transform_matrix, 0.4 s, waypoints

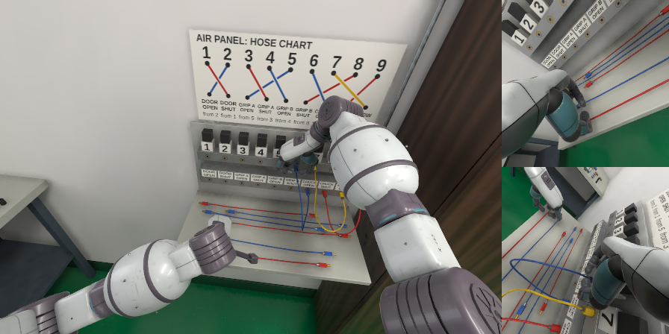R 875 27 216, 28 -11 -95, -26 95 -19, 5, tips 25 40 133, 26 76 138, 8 55 79. L 607 168 42, 1 19 -98, -87 -48 -10, 3, tips 24 -41 133, 27 -75 135, 9 -54 93. Base. Camera 276 -102 708, 70 35 -63, 48 -88 4
right matrix: -0.924 -0.261 0.280 0.875 -0.300 0.947 -0.110 0.027 -0.236 -0.186 -0.954 0.216; gripper: 0.005; thumb: 0.025 0.040 0.133; index: 0.026 0.076 0.138; middle: 0.008 0.055 0.079
left matrix: 0.487 -0.873 0.012 0.607 -0.858 -0.476 0.194 0.168 -0.163 -0.104 -0.981 0.042; gripper: 0.003; thumb: 0.024 -0.041 0.133; index: 0.027 -0.075 0.135; middle: 0.009 -0.054 0.093
base: 0.000 0.000 0.000

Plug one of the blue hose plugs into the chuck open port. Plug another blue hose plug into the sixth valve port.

right matrix: -0.930 -0.263 0.256 0.870 -0.300 0.946 -0.120 0.026 -0.210 -0.189 -0.959 0.214; gripper: 0.004; index: 0.026 0.076 0.135; middle: 0.008 0.055 0.091
left matrix: 0.487 -0.873 0.011 0.606 -0.858 -0.476 0.194 0.168 -0.164 -0.104 -0.981 0.042; index: 0.027 -0.076 0.135
